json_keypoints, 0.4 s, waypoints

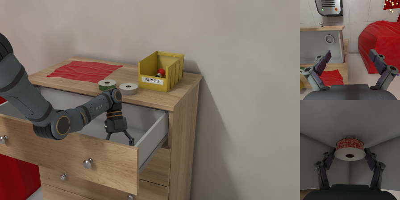R 463 -370 811, -36 -35 -86, 71 -71 0, 82. L 402 337 1184, 0 0 -100, 0 100 0, 106. Camera -483 -883 1512, 85 35 -40, 39 -92 2
{"right": {"points": [506.2, -327.4, 914.4, 427.1, -333.7, 810.9, 499.3, -405.9, 810.4]}, "left": {"points": [402.5, 337.5, 1303.7, 402.3, 400.5, 1183.7, 402.3, 274.5, 1183.7]}}

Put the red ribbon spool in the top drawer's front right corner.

{"right": {"points": [504.2, -328.4, 913.0, 427.3, -336.8, 809.4, 495.3, -404.8, 809.1]}, "left": {"points": [402.4, 337.6, 1303.7, 402.3, 400.6, 1183.8, 402.3, 274.6, 1183.7]}}
